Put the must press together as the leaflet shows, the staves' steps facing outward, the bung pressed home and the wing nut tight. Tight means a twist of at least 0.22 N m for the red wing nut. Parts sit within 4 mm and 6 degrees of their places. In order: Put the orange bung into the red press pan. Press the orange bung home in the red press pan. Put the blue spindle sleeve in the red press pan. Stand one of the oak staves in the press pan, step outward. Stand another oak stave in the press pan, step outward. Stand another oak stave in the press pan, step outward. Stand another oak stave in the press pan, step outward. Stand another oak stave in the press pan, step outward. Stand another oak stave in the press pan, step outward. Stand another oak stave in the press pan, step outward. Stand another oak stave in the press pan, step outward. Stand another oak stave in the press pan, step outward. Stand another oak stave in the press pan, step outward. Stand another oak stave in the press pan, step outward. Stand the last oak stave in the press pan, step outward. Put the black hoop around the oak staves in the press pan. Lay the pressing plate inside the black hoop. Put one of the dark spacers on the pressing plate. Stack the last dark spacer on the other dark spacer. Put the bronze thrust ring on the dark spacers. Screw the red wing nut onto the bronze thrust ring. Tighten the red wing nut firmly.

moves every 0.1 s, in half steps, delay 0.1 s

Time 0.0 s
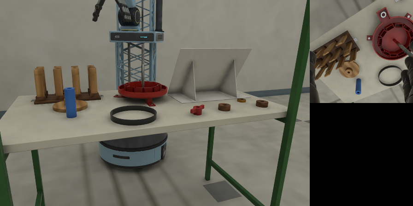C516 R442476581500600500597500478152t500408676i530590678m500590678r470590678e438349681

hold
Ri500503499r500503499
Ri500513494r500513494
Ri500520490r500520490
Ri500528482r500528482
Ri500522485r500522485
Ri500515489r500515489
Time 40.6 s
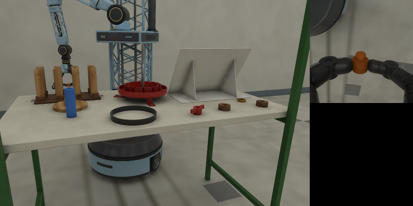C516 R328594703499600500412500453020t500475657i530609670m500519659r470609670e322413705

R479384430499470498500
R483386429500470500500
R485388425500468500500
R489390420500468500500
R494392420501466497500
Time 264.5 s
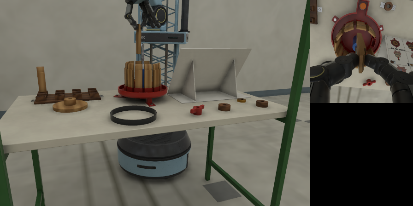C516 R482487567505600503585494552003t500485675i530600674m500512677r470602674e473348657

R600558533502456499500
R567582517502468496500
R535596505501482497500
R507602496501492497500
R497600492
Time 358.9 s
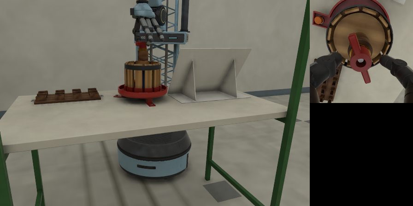C516 R486506553502600496557496418065t500454676i530621659m500543678r470619662e479355637

R500452500i500502499r500505495
R501428504t500498500m500502500
R502408521t500494500m500506500
R503406539t500491500m500509500
R504412560t500489500m500511500
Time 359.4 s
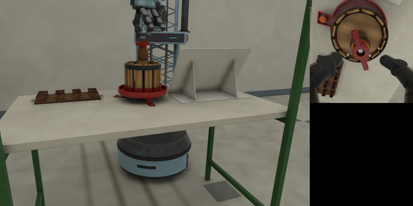C516 R486493554502600496557495418068t500453676i530625656m500545678r470624657e482350646

R508426572
R507442568
R506458552
R502478528
hold
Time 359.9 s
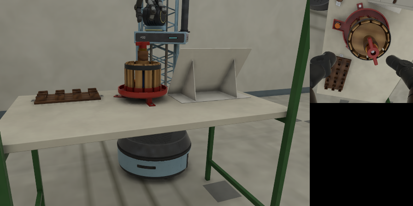C516 R488475569502600495557495418088t500443676i530625657m500555678r470624657e491343669

hold
hold
R500500500
hold
hold
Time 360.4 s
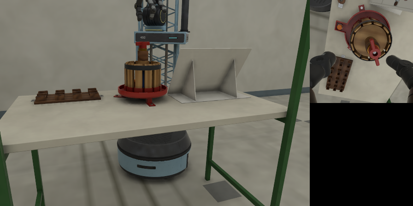C516 R488474570502600496557496418089t500443676i530625657m500555678r470624657e492343670

hold
hold
hold
hold
hold
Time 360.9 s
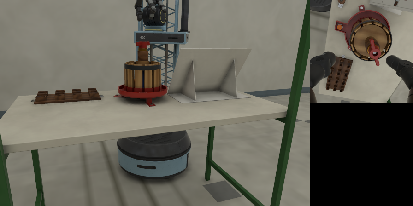C516 R488474570502600496557496418089t500443676i530625657m500555678r470624657e492343670

done
